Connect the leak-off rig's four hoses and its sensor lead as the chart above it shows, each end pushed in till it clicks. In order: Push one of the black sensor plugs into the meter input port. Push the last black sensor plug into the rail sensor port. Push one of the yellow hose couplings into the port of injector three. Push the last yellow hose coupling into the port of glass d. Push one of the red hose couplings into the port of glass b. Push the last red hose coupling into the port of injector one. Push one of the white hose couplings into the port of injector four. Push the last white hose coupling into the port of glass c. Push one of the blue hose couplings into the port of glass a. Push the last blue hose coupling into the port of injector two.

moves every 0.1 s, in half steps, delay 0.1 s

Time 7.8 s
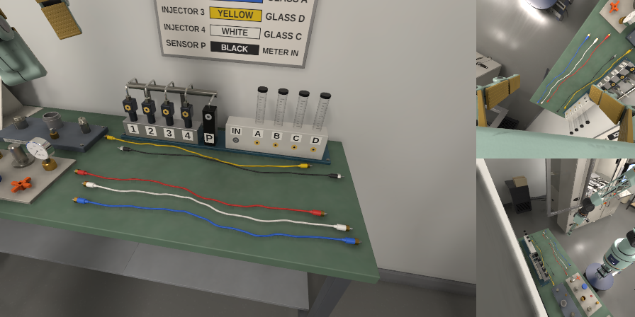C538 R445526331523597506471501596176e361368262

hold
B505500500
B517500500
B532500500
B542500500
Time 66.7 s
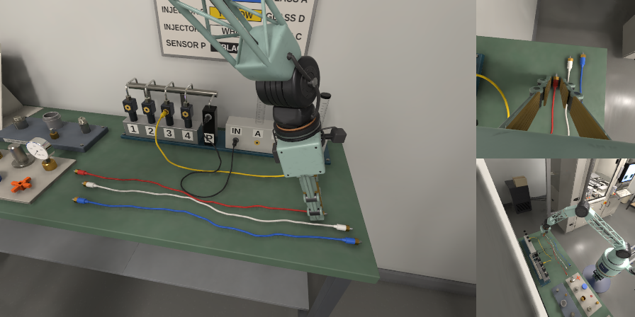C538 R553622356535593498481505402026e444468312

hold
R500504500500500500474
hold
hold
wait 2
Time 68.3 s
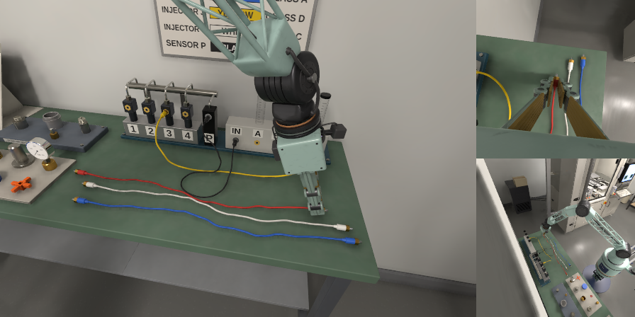C538 R553618357536593500486505401012e442465311

R485462523499462502500
R484464527499462502500
R484466527499462502500
R482470526499462502500
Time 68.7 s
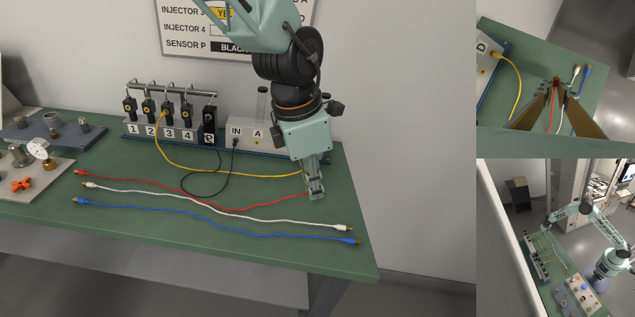C538 R550609361535593508513503401012e438459308

R482474528501462502500
R481478530501460502500
R479484531499460502500
R479490531499462502500
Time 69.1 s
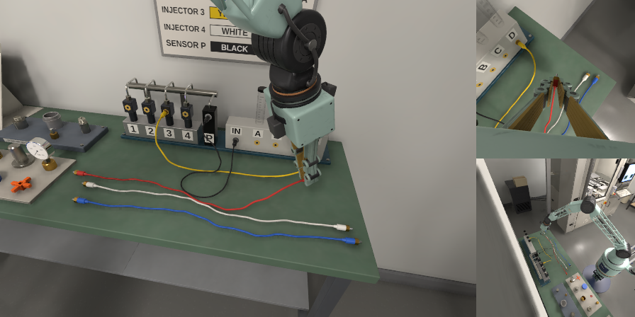C538 R546603368531594516540502408012e436455307

R478496535499462502500
R477502537499460502500
R475508539501460502500
R475508539502462501500
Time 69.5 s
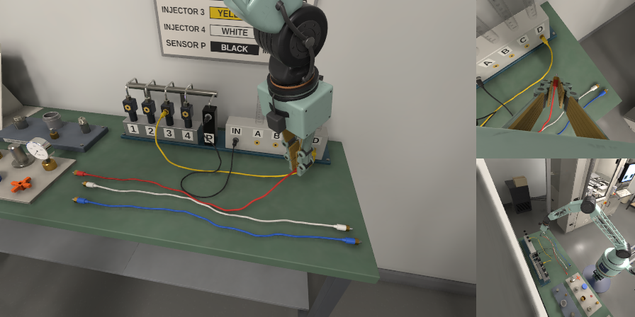C538 R541602375525594522564501423013e436455308

R474510541502462501500
R472510540500462500500
R474510541500460500500
R474510541499460502500
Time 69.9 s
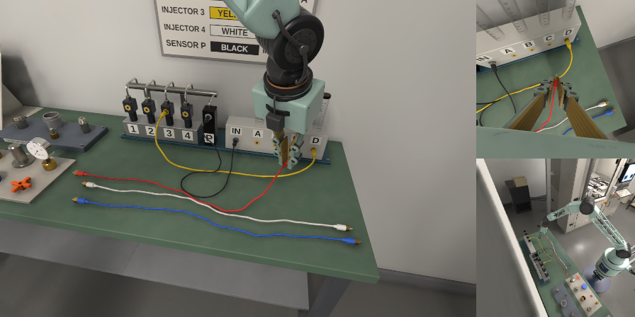C538 R536604383518594528583501444013e436457310

R479514544499462502500
R482520551500464500500
R493528562502466501500
R502534569502472501500
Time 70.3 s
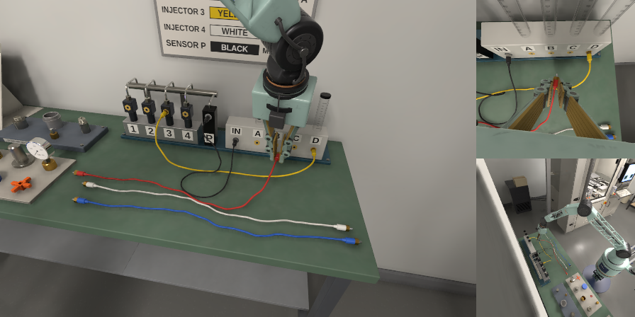C538 R531606393510595530595500469013e438463315

R508528560502482501500
R507512543502492499500
R505500520
hold
